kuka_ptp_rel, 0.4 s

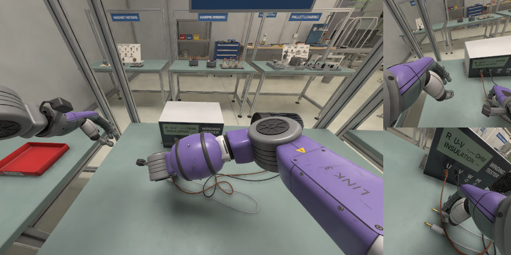R joints 100 0 -112 90 44 -85 125, 468 91 15, 2 6 -100, 93 -36 0, 6, tips 14 35 124, 24 56 126, 6 56 125, -10 40 60. L joints 123 90 -96 135 66 -62 79, 432 275 241, 13 -35 -93, -94 -34 0, 23, tips 15 -27 124, 24 -65 125, 6 -66 125, -10 -40 66. Torso joints 471. Base. Camera 152 4 521, 78 4 -63, 5 -100 0

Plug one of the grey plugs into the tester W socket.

R: PTP_REL {A1 0.89, A2 3.40, A3 1.99, A4 4.62, A5 2.22, A6 -3.25, A7 1.93}
R: GRIP(0.0)
R: SET_ring({ring_x 0.0, ring_y 1.0, ring_z -1.4})
L: PTP_REL {A1 0.00, A2 0.09, A3 -0.01, A4 0.02, A5 0.02, A6 0.04, A7 -0.06}
L: GRIP(23.7)
